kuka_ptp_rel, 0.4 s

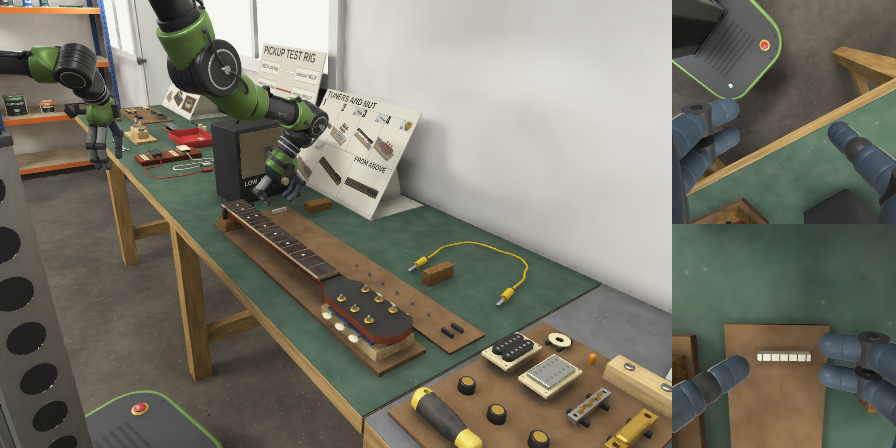R joints -6 21 51 20 -106 9, 503 -112 32, 6 22 -97, 99 -15 3, 45, tips 0 -32 130, 12 31 131, -12 31 131. L joints -42 -42 129 -40 -81 -95, 223 187 150, 1 0 -100, 79 62 0, 65, tips 0 42 145, 12 -41 147, -12 -41 147. Torso joints 842. Base. Camera -294 -974 505, 70 58 -42, 65 -76 2

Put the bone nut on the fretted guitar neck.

R: PTP_REL {A1 -0.01, A2 2.25, A3 -6.49, A4 -0.23, A5 3.69, A6 -0.83}
R: GRIP(45.5)
L: PTP_REL {A1 -0.22, A2 -0.10, A3 0.05, A4 -0.05, A5 -0.09, A6 0.22}
L: GRIP(66.3)
